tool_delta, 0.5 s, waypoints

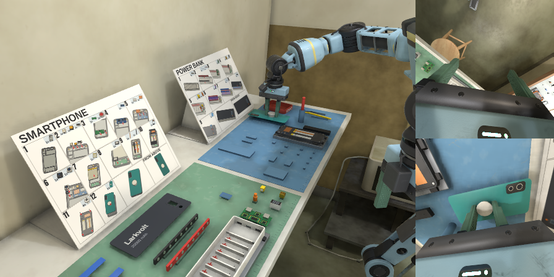R 272 560 1300, 0 100 0, -86 0 51, 32. L 317 377 417, 0 100 0, 8 0 -100, 110. Base. Camera 1418, 0 46 89, 100 0 0

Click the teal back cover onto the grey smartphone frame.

R521468473500500500492 L499500500500500501500 B500500500
